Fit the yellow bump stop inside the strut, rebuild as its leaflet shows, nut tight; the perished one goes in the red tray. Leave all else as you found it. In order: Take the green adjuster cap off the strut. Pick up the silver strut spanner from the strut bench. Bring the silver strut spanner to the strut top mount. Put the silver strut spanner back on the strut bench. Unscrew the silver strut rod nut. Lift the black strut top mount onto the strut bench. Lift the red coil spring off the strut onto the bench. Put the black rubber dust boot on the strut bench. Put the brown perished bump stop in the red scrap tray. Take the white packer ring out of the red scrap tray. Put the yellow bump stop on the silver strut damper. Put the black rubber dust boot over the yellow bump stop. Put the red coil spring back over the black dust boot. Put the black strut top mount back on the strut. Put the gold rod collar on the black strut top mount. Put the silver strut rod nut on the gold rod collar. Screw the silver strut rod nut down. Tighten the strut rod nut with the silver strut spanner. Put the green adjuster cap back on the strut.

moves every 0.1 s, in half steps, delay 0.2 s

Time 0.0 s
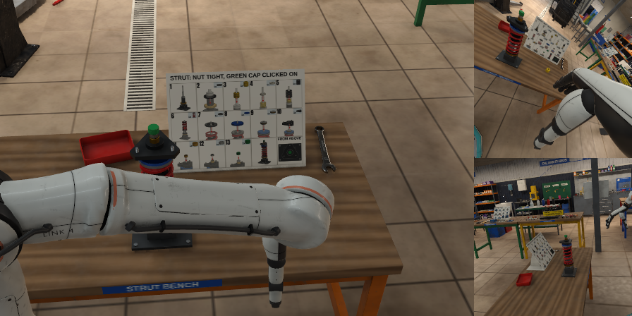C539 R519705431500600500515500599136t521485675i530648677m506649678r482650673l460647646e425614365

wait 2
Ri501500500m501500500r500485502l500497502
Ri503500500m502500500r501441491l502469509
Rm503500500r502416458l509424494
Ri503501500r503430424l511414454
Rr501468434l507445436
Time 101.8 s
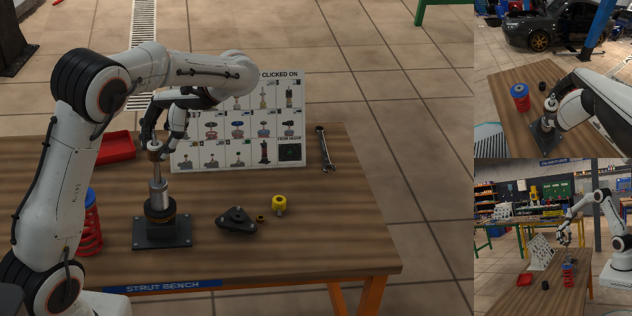C539 R452715530466589471435500576031t522540676i534592678m509592678r486559580l469560573e440625451

R499390504498502502500
R491402514
R473442541498508502500
R458492567500514502500
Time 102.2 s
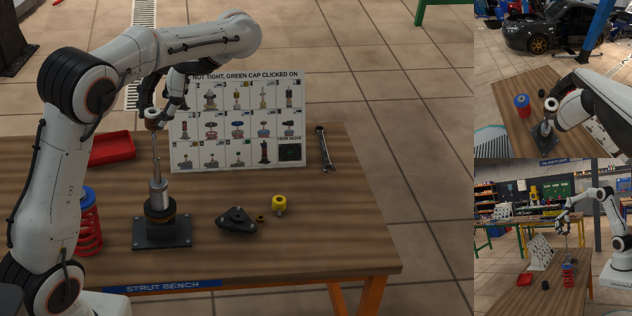C539 R452692531466589471436500576031t522540676i534592678m509592678r486560580l469560573e437622447

R451532578500516502500
R454554576500516500500
R458564575502516500500
R458564575504516501500
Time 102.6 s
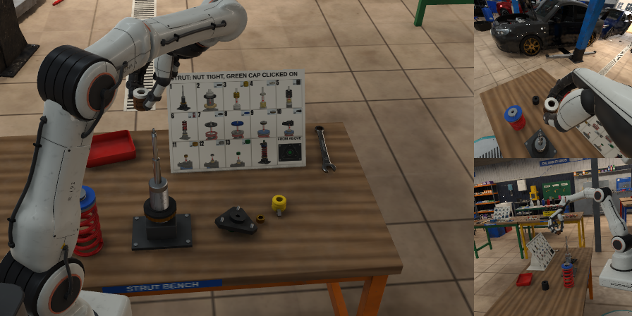C539 R443691546463589473443502582031t522540676i534592677m509592678r486560580l469560573e435623450

R454566574504518501500
R450568573504518499500
R452568572504518499500
R454566572504518499500
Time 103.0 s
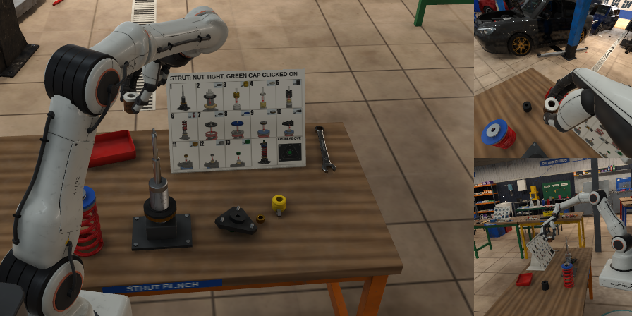C539 R434705562460588476452502588030t522540676i534592677m509592678r486560580l469560573e435627459

R456566575504518499500
R454564572504518499500
R455564570504518499500
R454566572504518499500
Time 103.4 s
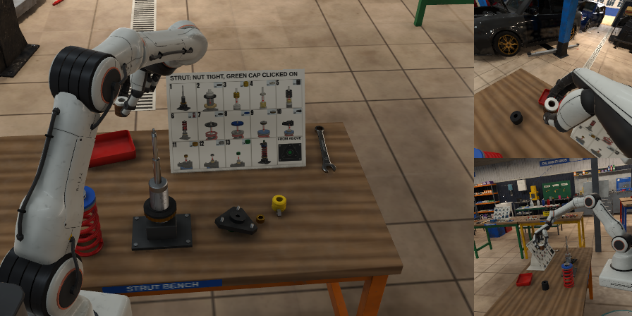C539 R424719579458589481463502593030t522540676i534592677m509592678r486560580l469560573e434632468

R456568575504518499500
R456568575504518499500
R454566572504518499500
R452566572504518499500
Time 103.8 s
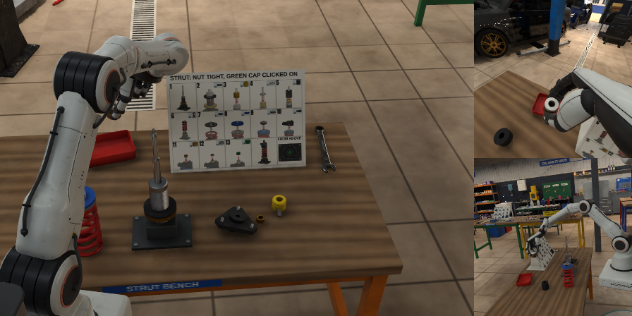C539 R414734595456589486474502596030t522540676i534592677m509592678r486560580l469560573e431640478

R455572568504518499500
R462580564504516499500
R472590547504512499500
R480590528504508501500
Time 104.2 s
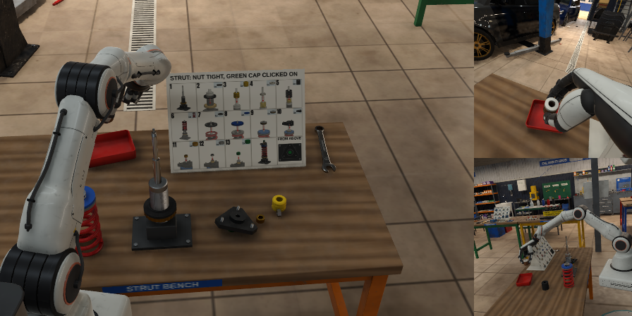C539 R405748611455589491485502599030t522540676i534591677m509592678r486560580l469560573e427651489

R487574514504506501500i500495499m499492497r499501499
R495550505
R498526500
hold
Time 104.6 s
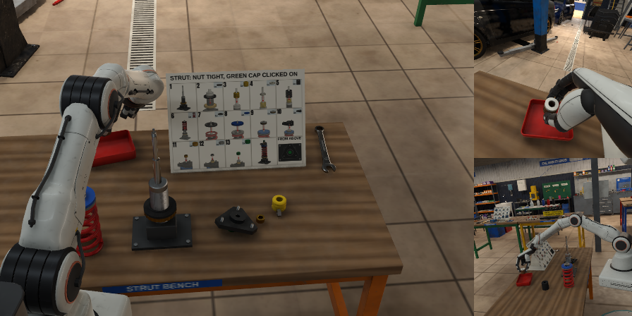C539 R401765617454589493489502599030t522540676i534591677m509592678r486560579l469560573e426663496

R500500498
hold
hold
hold
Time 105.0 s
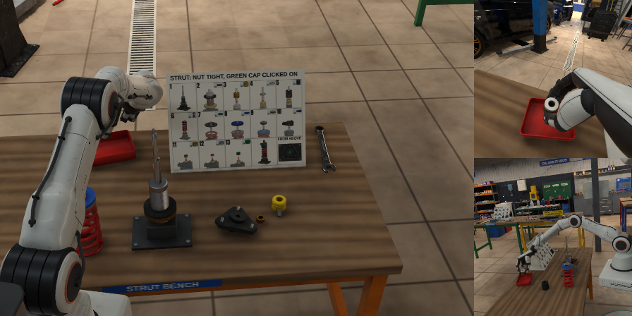C539 R401768617455589494490501599030t522540676i534591678m509592678r485561579l469560573e425664497

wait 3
R504516493
R505536487
R504554482500502500500
R503560484
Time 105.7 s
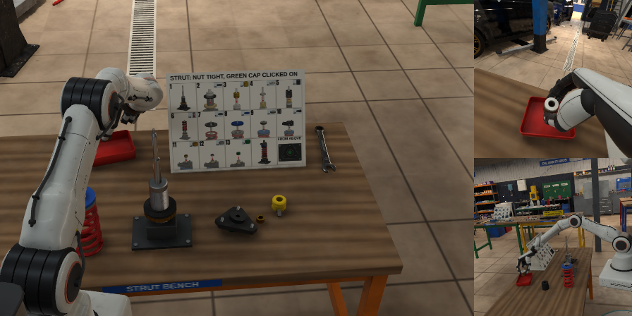C539 R401769617455589495489501599030t522540676i534591678m509592678r485561579l469560573e425665497

R502550490
R503532496t501509498i499497499m500494498
R502514498t500503500i500499500m500498500
Rt500499500i500501500m500501500
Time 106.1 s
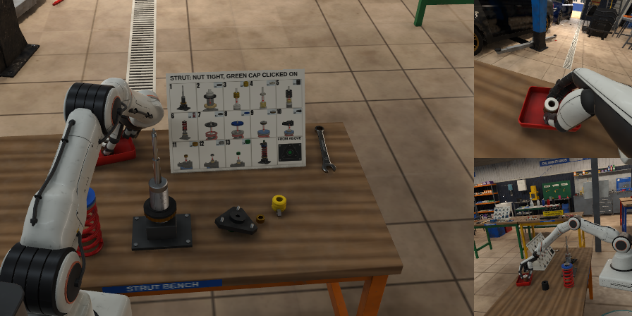C539 R402782614455589495490501600030t522540676i534591678m509592678r485561579l469560573e426669499

Rt499499500i500501500m500502500
R500502498t499499500i500502500m500502500
Rt499498500i500502500m500503500
Rt499495500i500505500m500506500r500499502l500499502
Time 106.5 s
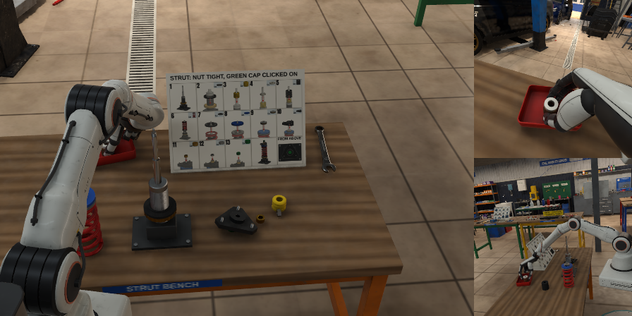C539 R402783614455589495490501600034t522538677i534593678m509594678r485561579l469560573e426670499

Rt499494500i500505500r501496504l500500504
Rt499494500r500498509l500498505
Rt499495500r500499506l502497508
Rt499496500i499501500r500500504l502496505
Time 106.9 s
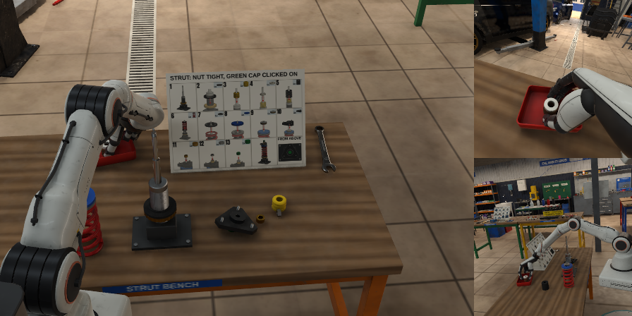C539 R402783614455589495490501600043t522534677i534598678m509599678r486558582l468560575e426670499

Rr500500503l501499503
Rr500500503l500500503
Rt499498500r500500503l500500503
Rt499500500r500500504
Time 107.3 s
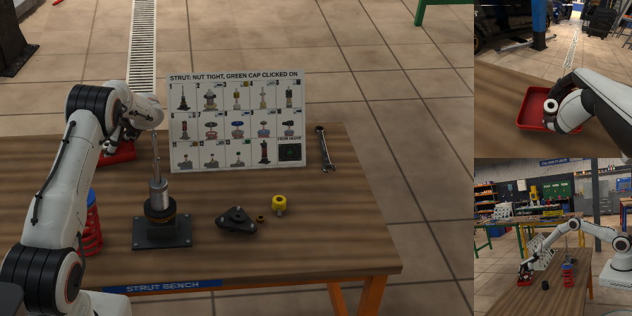C539 R402783614455589495490501600046t521532676i533599678m509599678r486557589l470556582e426670499

Rt500501500m500499500
R500496498503496496500m500499500
R500494498504492493500i500501500m500501500
R498490500505488485500t500499500i500502500m500502500
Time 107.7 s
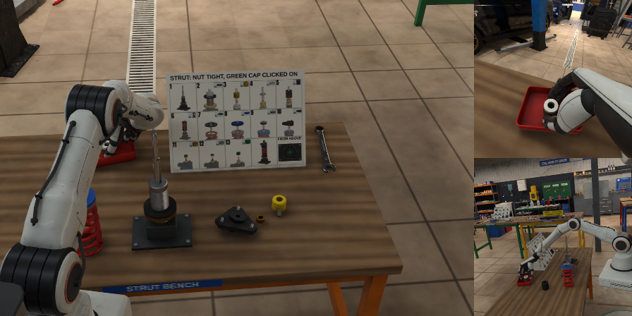C539 R402783614455589495490501600046t521532676i533599678m509599678r486557593l469556584e426670499

R496486501508486481500
R492482498509482477500
R493484496507480475500m500501500
R494484499507480475500
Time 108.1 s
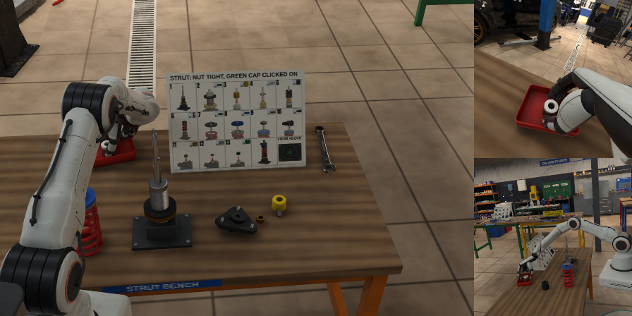C539 R402782614464593495482498598047t521532676i533601678m509600678r486557593l469556584e425669499

R494484499507480475500
R496484497509480477500
R496488497506482479500
R496490497505486485500
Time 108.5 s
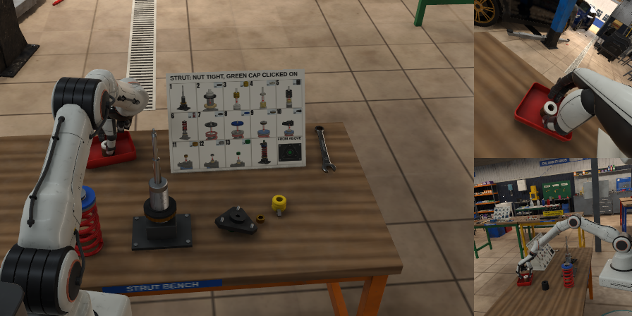C539 R401779614485599497466498594048t521532676i533601678m509601678r486557594l469556584e421665498

R496492497504492489500
R501496496501496494500
R500498498
hold
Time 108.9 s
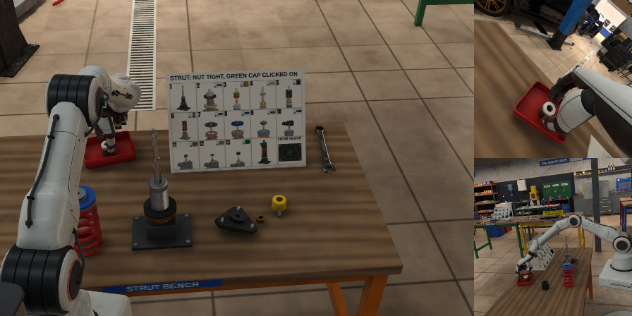C539 R401778614496600500457498590048t521532676i533601678m509601678r486557594l469556584e418662497

hold
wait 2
R501498494
R502498492t500502500i500498500m500497500
Rt500504500i500496500m500495500
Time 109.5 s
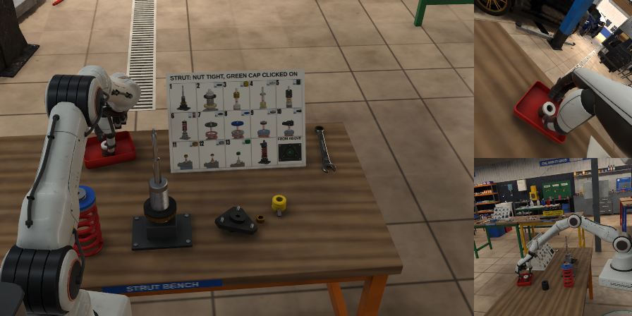C539 R401778614496600500457499590048t521532676i533601678m509601678r486557594l469556584e418663497

R503496496t500504500i500496500m500495500
Rt500504500i500496500m500495500
Rt500503500i500496500m500495500
Rt500503500i500496500m500495500
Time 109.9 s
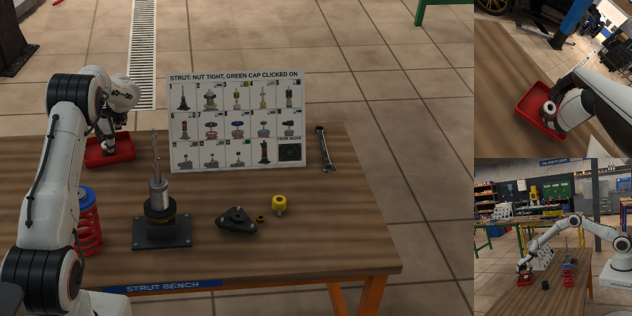C539 R401778613496600500457499590040t522535676i533597678m509596678r486557594l469556584e418662496

Rt500503500i500496500m500495500
Rt500503500i500496500m500495500
Rt499504500i500496500m500495500
Rt499499500i500499500m500501500
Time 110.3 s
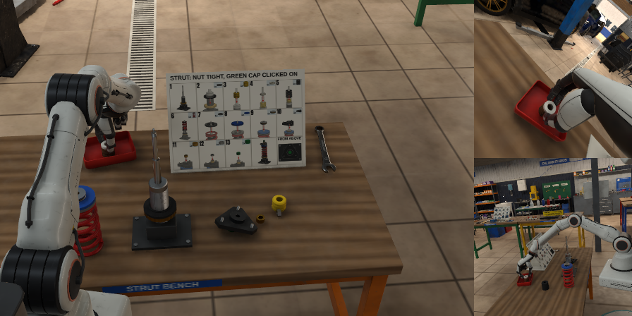C539 R402778613496600500457499590031t522538676i533593678m509590678r486557594l469556584e418662496

Rt500504499i500499500m500498499r500500499
Rt501509498i500497499m500496498r500500496l501500497
Rt501513497i499495498m500494497l501501496
Rr500500496
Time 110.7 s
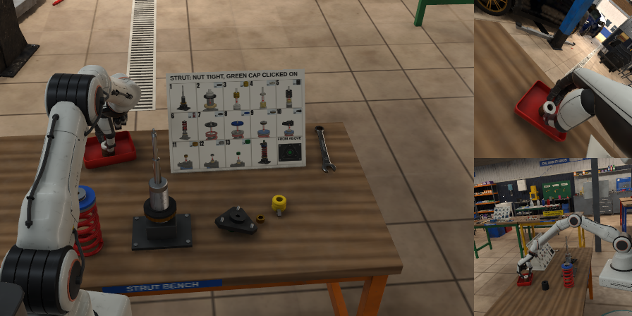C539 R401778613496600500457499590030t521539676i534591678m509589678r486557593l469556584e418662496

Rt501512498i499494499m500493498r500500496l501501496
Rt501512497r500500496
Rr500501496l500501497
R500494498r500501496l500501497
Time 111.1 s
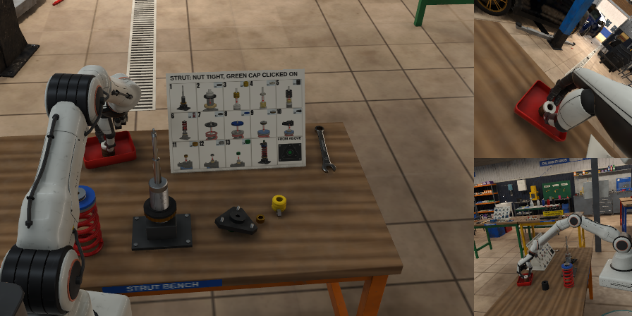C539 R401778613496600500457499590028t522540676i533591678m509588678r486557587l470557579e418662496

R500480498
R500458498i499494498r500501496l500501497
R505430495
R512410492500502500500r499501497l500501497
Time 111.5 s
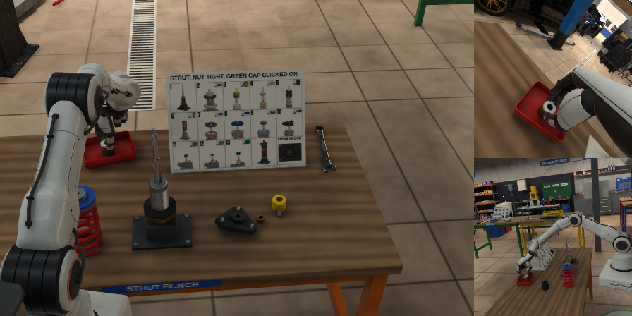C539 R401775613496600500457499590028t522540676i534591678m509588678r486558583l470558575e418661496

R525398489500504500500
R539402481498504500500r499502499
R557412473498506500500
R570422466498508500500
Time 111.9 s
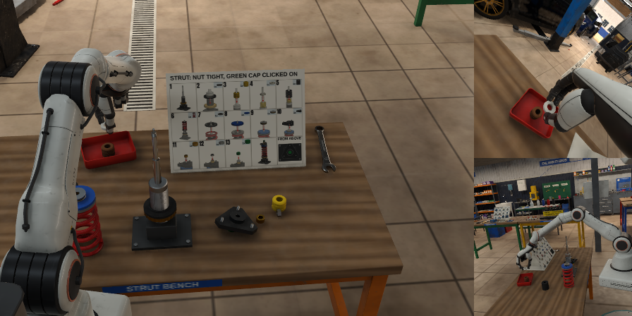C539 R405756612496600501459498591028t522540676i533591678m509588678r486559580l469559572e419651490

R586446459498510502500
R595470456498512502500
R604488454498512500500
R604498454498512500500
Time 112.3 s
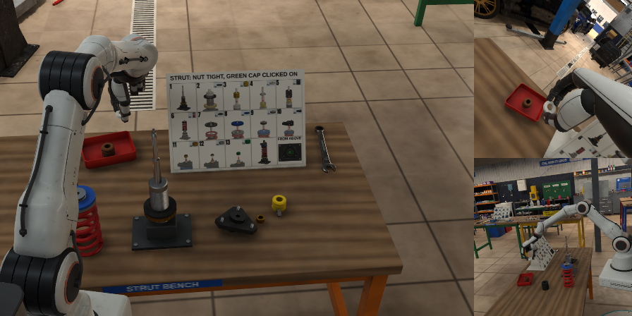C539 R421742604496600501465498594028t522540676i533591678m509588678r485560580l469559572e424641480

R604508454498512500500
R601512456498512500500
R601512456498512500500
R599512455498514498500
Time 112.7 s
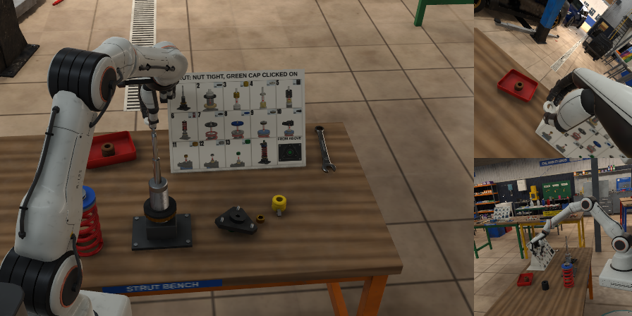C539 R443742595496600501474498596028t522540676i533591678m509588678r485560580l469559572e431636474

R599512455498514498500
R601512456498512500500
R603512456498512500500
R598510459500512498500
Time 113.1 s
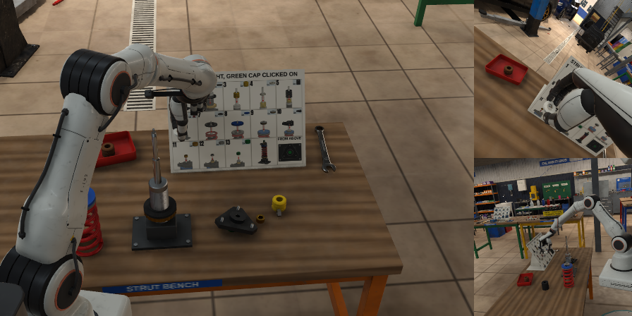C539 R465745586496600501483498599028t522540676i533591678m509588678r485560580l469559572e438635470

R599508457500512498500
R597508455498512500500
R598508453498514500500
R596508452500514498500
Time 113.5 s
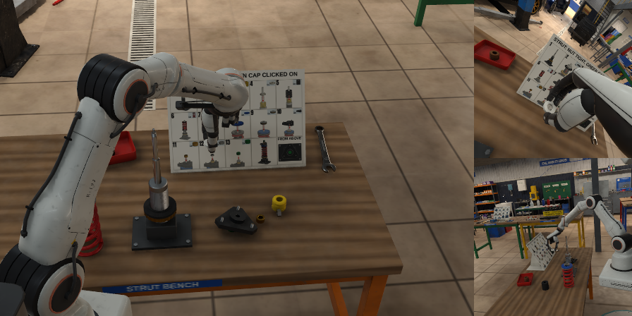C539 R486748577496600502492498600028t522540676i533591678m509588678r485560580l469559572e445636466

R598510453500512498500
R600510453498512498500
R602512454498512498500
R595514454500512498500
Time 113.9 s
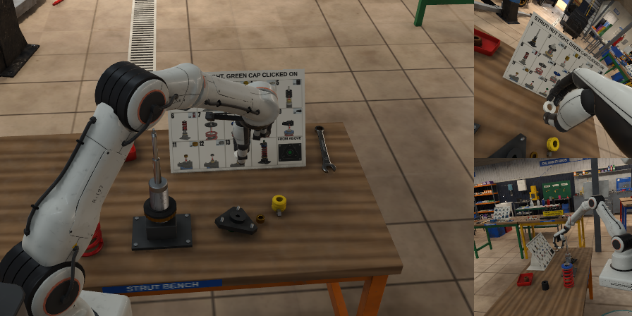C539 R508750567496600502502498600028t522540676i533591678m509588678r485560580l469559572e453638463

R590524460500512500500
R576534467500510500500
R547540479498506498500
R521534488
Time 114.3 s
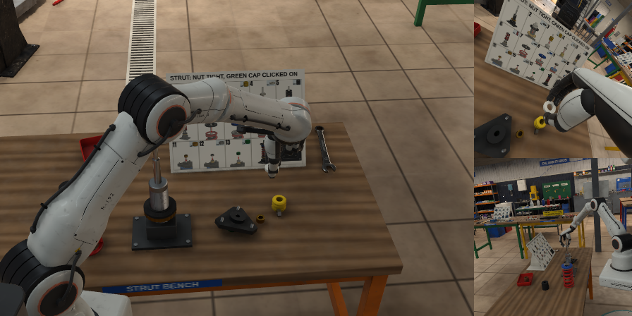C539 R528755558495600502511498599027t522540676i533591678m509588678r485560580l469559572e463643461

R503520496501502496500
hold
hold
hold
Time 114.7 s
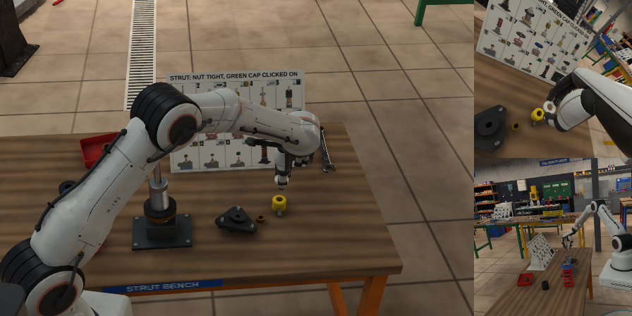C539 R533761556496600502513498599027t522540676i533591678m509588678r485560580l469559572e467648462

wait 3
R496496499
hold
hold
R498498498
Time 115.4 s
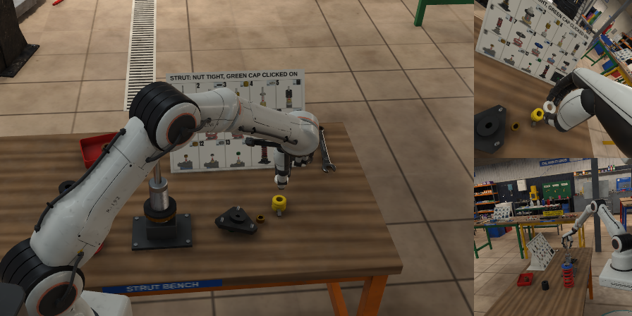C539 R533761556497600502513498599027t522540676i533591678m509588678r485560580l469559572e467647462

hold
R498506498
R498518500
R498536500
R500552502
R500558500
